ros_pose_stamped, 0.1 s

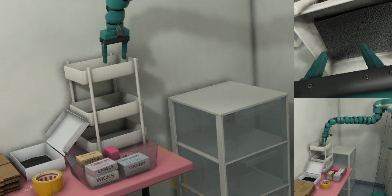R 813 -409 363, 19 -19 -96, 70 71 0, 75. Camera 213 1314 679, 26 -93 -26, -97 -24 -10
pose: {position: {x: 0.8128, y: -0.4093, z: 0.3631}, orientation: {x: 0.377, y: 0.916, z: -0.054, w: 0.128}}
gripper: {position: 0.0754}

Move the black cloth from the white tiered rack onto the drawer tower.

pose: {position: {x: 0.8126, y: -0.4114, z: 0.3446}, orientation: {x: 0.377, y: 0.916, z: -0.055, w: 0.128}}
